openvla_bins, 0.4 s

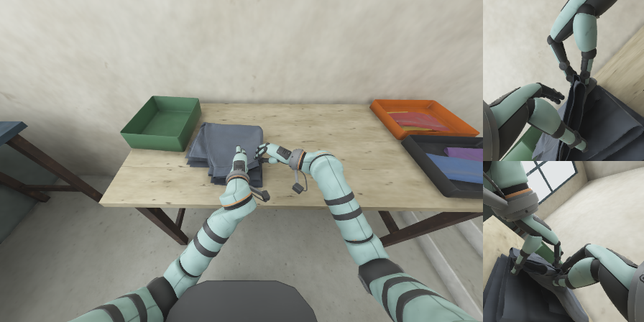R 57 -11 546, -57 20 80, -63 -73 -26, 2, tips 12 29 106, 18 44 106, 1 43 107. L -1 6 570, -2 4 100, 3 100 -4, 79, tips 13 7 104, 18 -85 106, 4 -85 106. Base. Head 0 40. Camera 1318, 0 -64 -77

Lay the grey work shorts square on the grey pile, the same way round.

128 128 128 128 128 128 1 128 128 128 128 128 128 128 128 128 127 116 137 128 127 127 250 128 128 128 128 128 128 128 128 128 128 128 128 128 128
